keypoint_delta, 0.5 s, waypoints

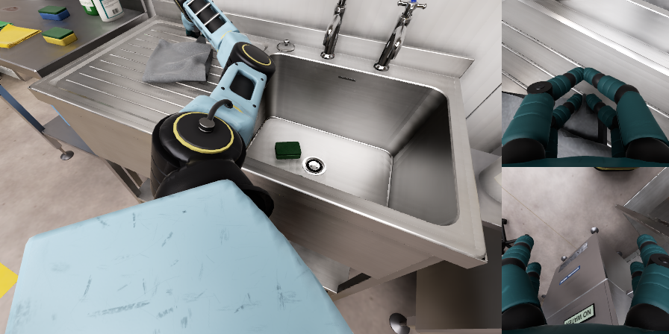R 427 267 -177, 0 100 0, -34 0 94, 112, tips 19 -66 131, 19 66 131, -19 66 131, -19 -66 131. L -177 341 846, -9 65 75, 99 0 12, 0, tips 19 3 132, 19 -7 133, -19 -10 133, -19 8 133. Camera 1301, 0 80 59, 100 0 0

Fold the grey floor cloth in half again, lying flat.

R500500500500500500500500500t500500500i500500500m500500500r500500500 L503502490t500484492i500525486m500525486r500475486
